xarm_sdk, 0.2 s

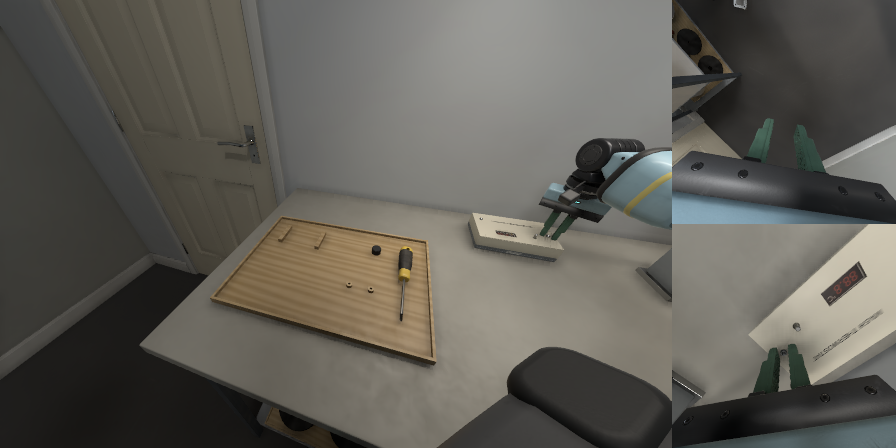R 392 -749 59, 1 0 -100, 94 34 1, 14. L 518 537 105, -1 1 -100, 0 100 1, 30. Base. Head -25 36. Camera 210 -37 428, 73 -34 -59, -42 -91 0
right.set_servo_cartesian([391.6, -748.6, 59.3, 179.2, 0.0, 109.7])
right.set_gripper_position(106)
left.set_servo_cartesian([518.3, 536.9, 105.5, 179.4, -0.4, -179.9])
left.set_gripper_position(232)
base.move(0.0, 0.0, 0.0)
head.move(-25.0, 36.0)

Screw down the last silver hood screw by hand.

right.set_servo_cartesian([391.4, -748.6, 59.3, 179.4, 0.5, 137.6])
left.set_servo_cartesian([518.2, 536.9, 105.5, 179.4, -0.4, -179.9])
base.move(-0.1, 0.1, 0.0)
